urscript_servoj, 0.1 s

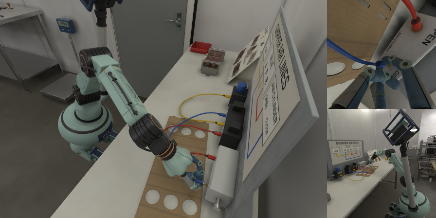R joints 30 24 71 44 41 -56, 682 -258 65, 68 4 -73, 73 5 68, 20, tips 0 28 102, 13 2 145, -12 1 144. Torso joints 36. Base. Camera 678 -542 618, -29 68 -67, 92 40 1
servoj([0.5266, 0.4157, 1.2451, 0.7607, 0.7239, -0.9819])
rq_move(219)
set_thumb([0.000, 0.028, 0.102])
set_index([0.013, 0.002, 0.145])
set_middle([-0.012, 0.001, 0.144])
set_torso([0.036])
set_base([0.000, 0.000, 0.0000])

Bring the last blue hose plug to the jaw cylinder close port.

servoj([0.5229, 0.4293, 1.2202, 0.7495, 0.7299, -0.9665])
rq_move(246)
set_index([-0.004, -0.002, 0.137])
set_middle([0.004, -0.001, 0.136])
set_base([0.000, 0.000, 0.0002])
